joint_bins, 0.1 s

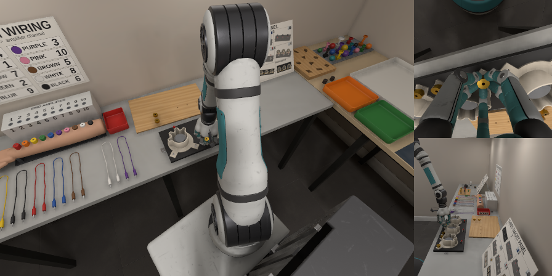R joints 27 27 127 4 20 -40, 453 -196 47, 11 -3 -99, 98 16 10, 19, tips 0 -17 147, 17 -5 147, 11 14 147, -9 14 147, -16 -5 146. Torso joints 679. Base. Head -37 54. Camera 1 141 816, 47 -36 -81, -60 -80 0

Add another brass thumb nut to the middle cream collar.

128 129 128 128 127 128 6 128 128 128 128 128 128 128 128 128 128 128 128 128 128 128 128 128 128 128 128 128
